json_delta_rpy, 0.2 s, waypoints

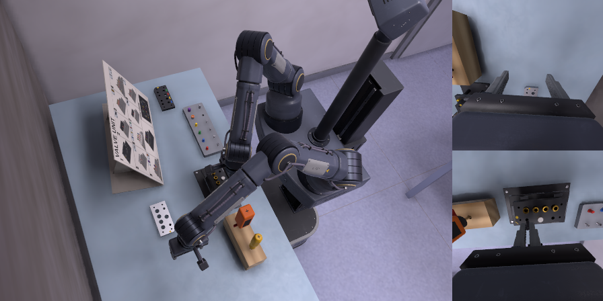R 387 41 127, 0 -1 -100, 0 -100 1, 7. L 617 216 132, 0 0 -100, 100 -1 0, 80. Base. Camera 773 490 1349, -30 -40 -86, -90 42 12

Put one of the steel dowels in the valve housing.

{"right": {"position": {"x": 1.0, "y": 1.3, "z": -4.5}, "rotation": {"roll": 0.3, "pitch": -0.3, "yaw": 0.0}, "grip": 0.00}, "left": {"position": {"x": 0.1, "y": -0.8, "z": 0.4}, "rotation": {"roll": 0.1, "pitch": -0.2, "yaw": -0.1}}, "base": {"forward": -0.1, "left": 0.0, "turn_left": 0.0}}
